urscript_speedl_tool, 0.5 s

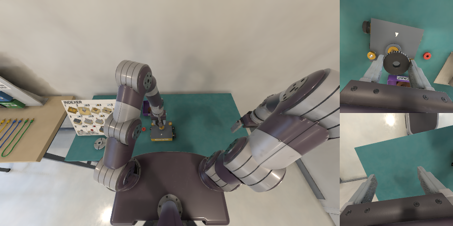R 390 560 255, 0 100 0, -100 0 0, 94. L -74 708 380, 0 100 0, -100 0 -4, 57. Base. Head 0 57. Camera 865, 0 84 54, 100 0 0

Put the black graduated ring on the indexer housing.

speedl(in_tool([0.000, 0.000, 0.000, 0.00, 0.00, 0.00]), a=5) # right
rq_move(0) # right
speedl(in_tool([-0.005, -0.017, 0.021, 0.00, 0.00, 0.00]), a=5) # left
rq_move(116) # left
set_base([0.000, 0.000, 0.000])
set_head([0.00, 0.00])
